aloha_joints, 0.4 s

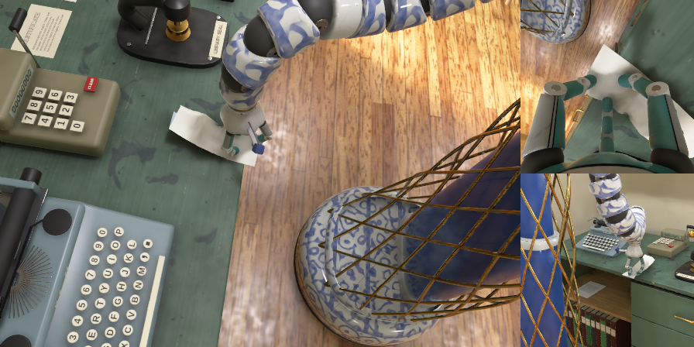R joints -30 3 11 23 24 -35 33, 561 -28 797, -10 0 -99, 99 -4 -10, 37, tips 0 -26 147, 23 14 147, -23 13 146. Torso joints 829. Camera 575 457 1664, -6 -43 -90, -99 -11 12
[-0.525, 0.057, 0.186, 0.393, 0.425, -0.610, 0.579, 0.26, 0.000, -0.026, 0.147, 0.023, 0.014, 0.147, -0.023, 0.013, 0.146, 0.829]

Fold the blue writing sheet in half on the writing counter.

[-0.531, 0.055, 0.191, 0.394, 0.434, -0.610, 0.542, 0.26, 0.000, -0.026, 0.147, 0.024, 0.013, 0.147, -0.023, 0.013, 0.146, 0.829]
